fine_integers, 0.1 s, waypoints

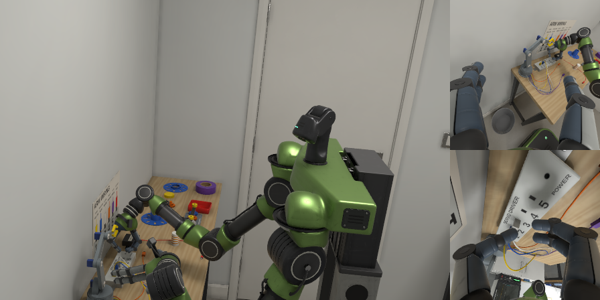R 658 -322 72, -3 36 -93, -83 -53 -18, 20, tips 0 -19 129, 12 18 131, -12 18 130. L 499 138 315, 67 -63 -39, -63 -76 14, 126, tips 0 75 145, 12 -74 147, -12 -74 147. Base. Camera 255 1310 1046, 3 -95 -30, -99 -6 9
65837,-32232,7178,-24906,13200,2787,2014,0,-1896,12936,1151,1809,13068,-1152,1848,13043,49943,13838,31525,21781,-6704,13543,12610,0,7516,14545,1151,-7407,14654,-1152,-7407,14654,0,0,0

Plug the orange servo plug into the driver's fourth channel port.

63413,-35257,7491,-28933,11498,-1959,2040,0,-1941,12894,1152,1803,13070,-1151,1903,13025,49946,13866,31517,21821,-6633,13556,12610,0,7520,14542,1152,-7410,14652,-1151,-7410,14652,1,46,3
